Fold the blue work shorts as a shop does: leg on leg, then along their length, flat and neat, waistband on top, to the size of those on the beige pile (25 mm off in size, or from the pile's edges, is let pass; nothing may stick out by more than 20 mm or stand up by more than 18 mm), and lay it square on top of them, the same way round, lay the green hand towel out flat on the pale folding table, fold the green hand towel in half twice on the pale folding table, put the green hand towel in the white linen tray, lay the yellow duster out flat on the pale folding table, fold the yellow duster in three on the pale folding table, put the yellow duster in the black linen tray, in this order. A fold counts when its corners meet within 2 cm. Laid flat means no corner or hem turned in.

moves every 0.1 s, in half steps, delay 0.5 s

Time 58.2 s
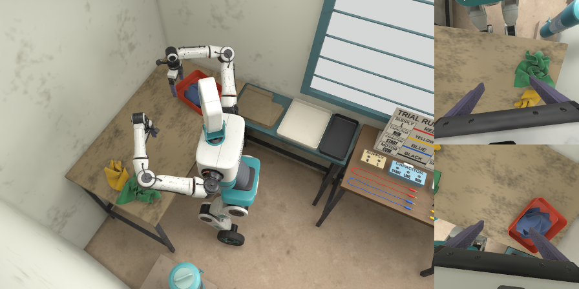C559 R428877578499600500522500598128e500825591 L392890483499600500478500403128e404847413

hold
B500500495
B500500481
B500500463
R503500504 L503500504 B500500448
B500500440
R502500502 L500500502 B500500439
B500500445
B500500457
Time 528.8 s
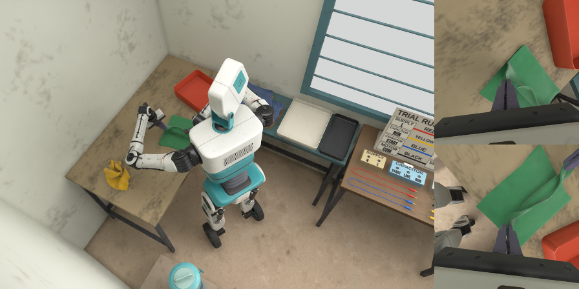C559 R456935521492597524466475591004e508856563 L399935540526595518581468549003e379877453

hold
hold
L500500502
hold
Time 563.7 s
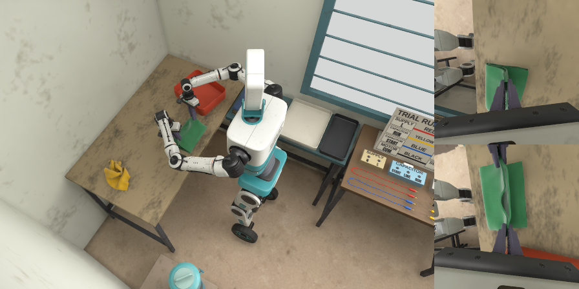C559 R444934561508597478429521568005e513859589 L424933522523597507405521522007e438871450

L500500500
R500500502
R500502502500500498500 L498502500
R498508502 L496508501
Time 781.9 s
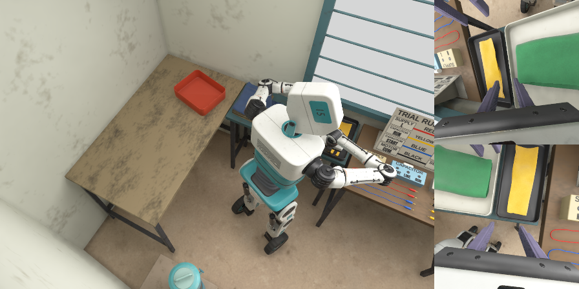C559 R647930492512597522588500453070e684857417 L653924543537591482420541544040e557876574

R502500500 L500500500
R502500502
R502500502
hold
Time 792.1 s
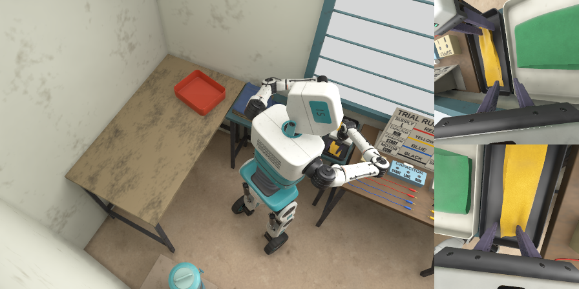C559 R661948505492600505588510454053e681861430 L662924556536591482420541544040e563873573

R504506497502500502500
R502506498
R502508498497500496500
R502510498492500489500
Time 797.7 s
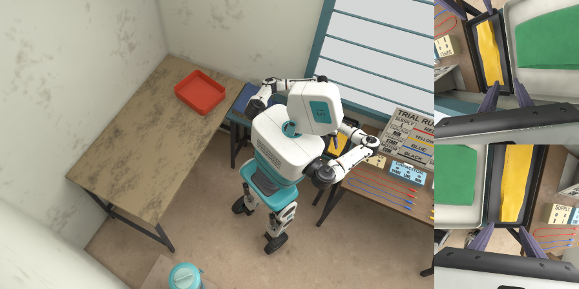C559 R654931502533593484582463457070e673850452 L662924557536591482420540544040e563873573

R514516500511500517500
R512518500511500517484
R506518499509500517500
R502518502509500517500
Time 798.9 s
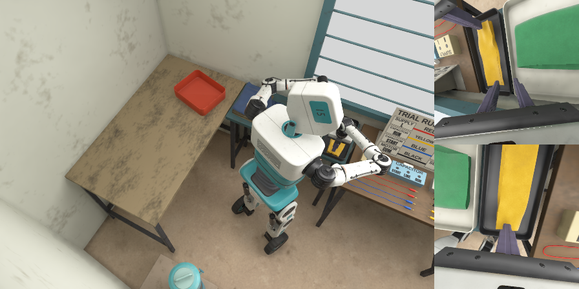C559 R662942501502600499589498454000e681857432 L662924557536591482420540544040e563873573

R500512500
R500510500
R500508500
R500508500
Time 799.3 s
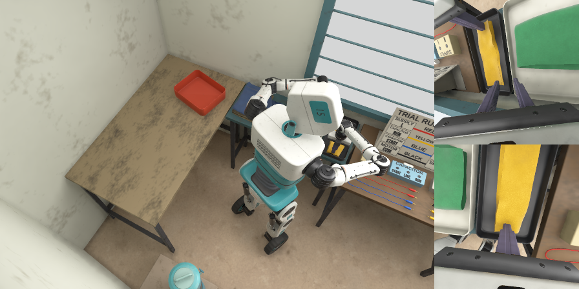C559 R662946501502600499589498454000e681859432 L662924557536591482420540544040e563873573

hold
hold
R500506500500500500514
R500506500500500500511
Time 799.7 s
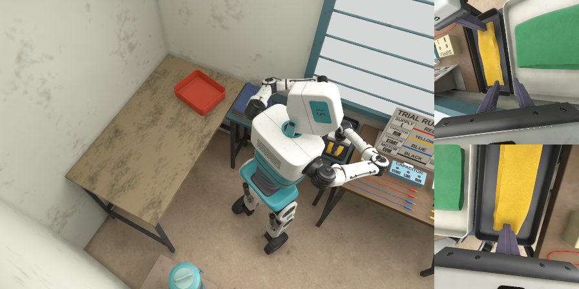C559 R662949502502600499589498454000e680860432 L662924557536591482420540544040e563873573

hold
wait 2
R500508498498500500506
hold
R500508498500500500510
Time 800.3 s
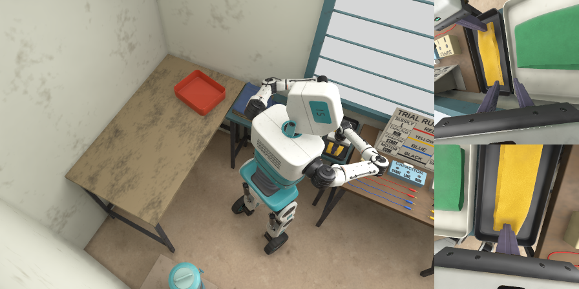C559 R662949502502600500589498454004e680860432 L662924556536591482420540544040e563873573

R500508498
R499508496498502500506
hold
R501508496498500500506
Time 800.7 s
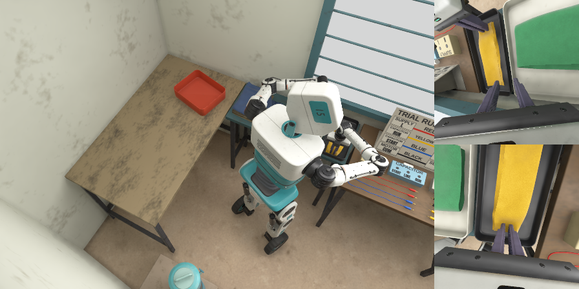C559 R662949502502600500589498454009e680860433 L662924556536591482420540544040e563873573

hold
R501508496498500500506
hold
R500508498500500500506
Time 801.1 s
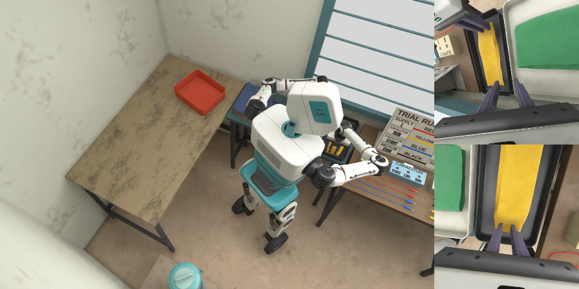C559 R662949502502600500588498453022e680860433 L662924557536591482420541544040e563873573

hold
R502506498498500500505
hold
hold
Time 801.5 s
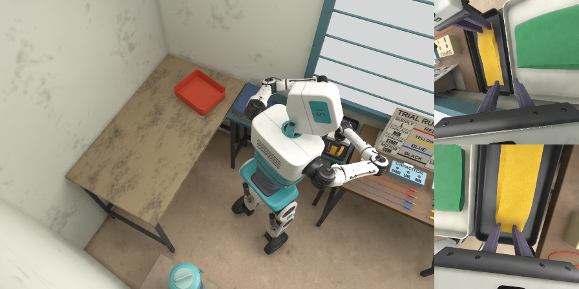C559 R662949502502600499589498453032e680860433 L662924557536591482420541544040e563873573

R500506498
hold
R500506498500500500500
hold
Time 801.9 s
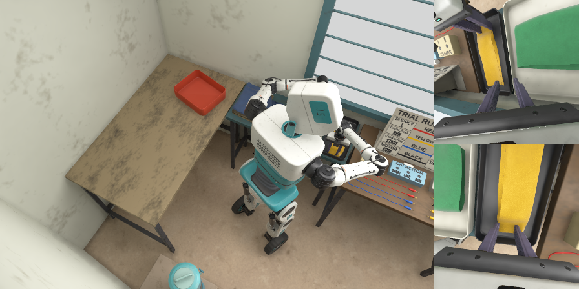C559 R662949502502600499589497454042e680860433 L662924557536591482420540544040e563873573

hold
R500504498
R500502498
R500496498
R500490498
R500486498e504486499
R500482500500500500507
R500476500
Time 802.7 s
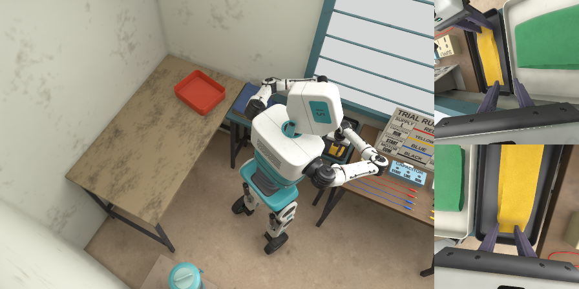C559 R662949502503600499589497454042e680860433 L662924557536591482420540544040e563873573

R496472499500500500514
R491468497
R490468499498500498509
R488470500492500489500
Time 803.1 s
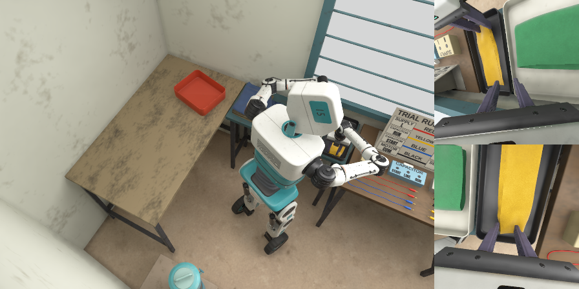C559 R662947502503600499589497454042e681858433 L662924557536591482420540544040e563874573

R486474500489500477504
R484478500486500472500
R482478503486500472505
R479478505486500472500
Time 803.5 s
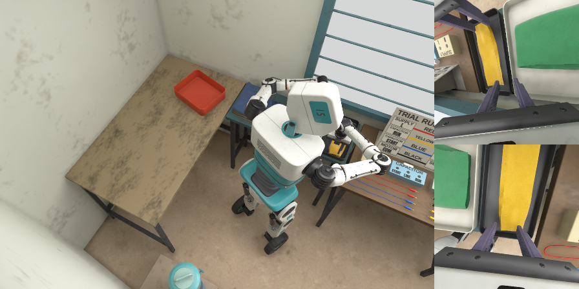C559 R661940501503600499589497454061e681855433 L662924557536591482420540544040e563874573

R475480506486500474500
R482490503491500483500
R494496501
hold
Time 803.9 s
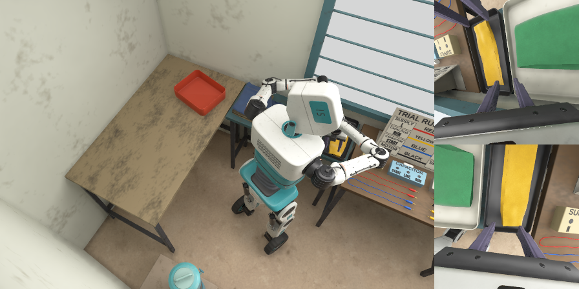C559 R658935501519598491587479455070e677851444 L662924557536591482420540544040e563874573

hold
R497484494501500506505e508484489 L470486490501500504510
R494466487503500510510 L440470481503500508520
R493458481506500511500 L430462478505500507500
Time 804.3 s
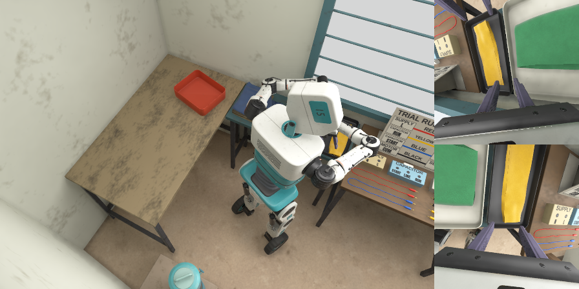C559 R654931502534592483582462457070e672849454 L662924557536591482420540544040e563874573

R495462479506500511515 L432464480505500507530
R497464480506500511500 L435468481503500510500
R495466479504500512520 L435468483503500510522
R494466477503502510500 L435470487504502512500
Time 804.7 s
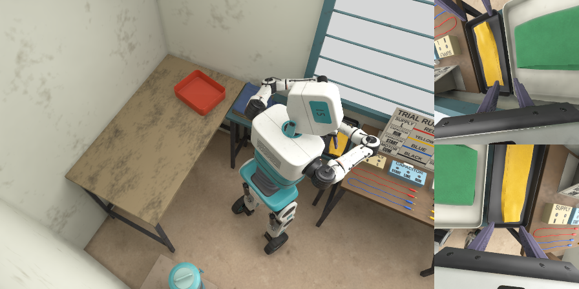C559 R654929501532593484583464456070e674847451 L658922555535592483419539544040e560872575

R494468477503504510507 L438474489506502511510
R496470474505504507500 L440476491506504511500
R496470472505504507505 L438476491506504513510
R494472471503502508500 L439478495506502513500
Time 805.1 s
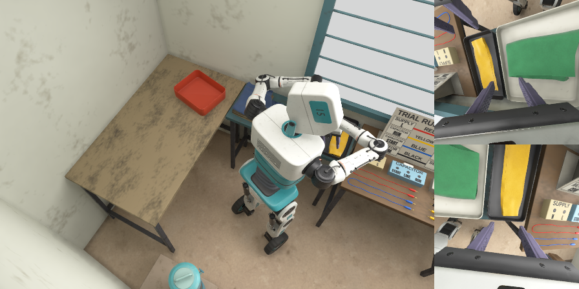C559 R652920497524597489585474455077e679843442 L643915551530595486417533545079e552869578

R496476472503502508500 L445480496506502511500
R497486482 L467488499503502508500
hold
R500500500
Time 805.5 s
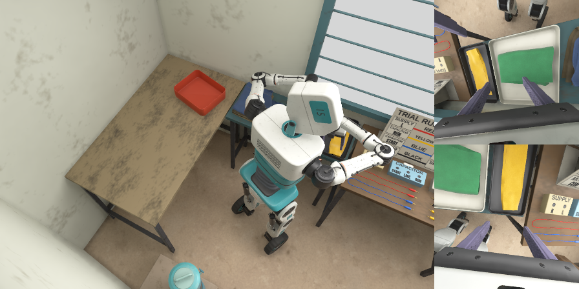C559 R651913492517598492586481452100e682841434 L630909549522597490416524548099e547866580

hold
L498500500
hold
hold
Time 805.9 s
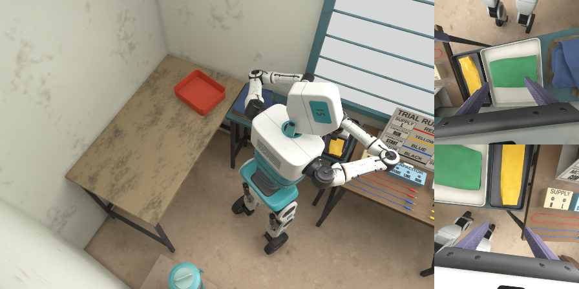C559 R650909487513599494586486451100e683840429 L621905548516598494415517550100e545864581

hold
hold
hold
hold
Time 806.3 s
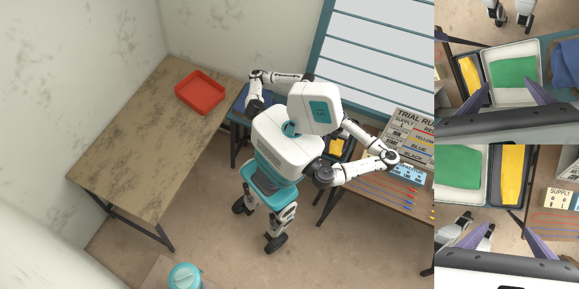C559 R650909487513599494586486451100e683840429 L620905548516599493415517550100e545864581

hold
hold
hold
hold
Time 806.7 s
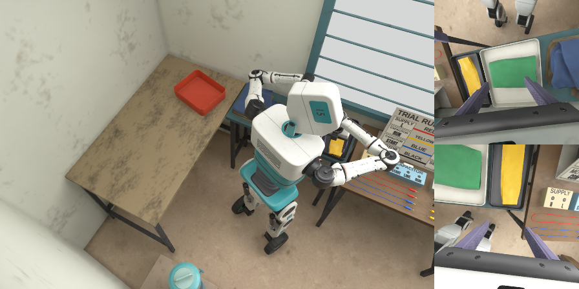C559 R650909487513599494586485451100e683840429 L620905548516599493415517550100e545864581

hold
hold
hold
hold
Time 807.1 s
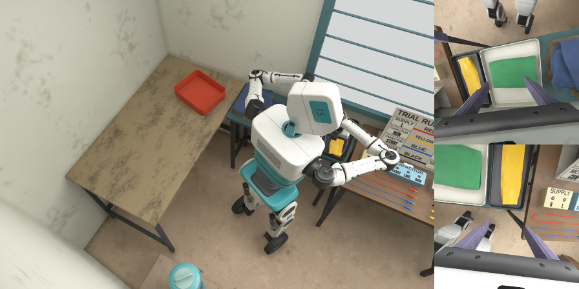C559 R650909487513599494586485451100e683840429 L620905548516599493415517550100e545864581

done
